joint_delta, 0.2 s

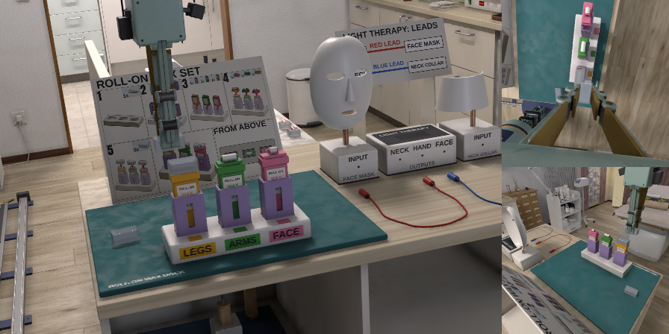R joints 41 31 99 -1 51 -40, 601 -496 254, -1 0 -100, 0 -100 0, 26. Torso joints 155. Camera 445 -1718 609, 22 92 -33, 96 -27 -8

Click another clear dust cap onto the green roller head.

R470524450506523525490
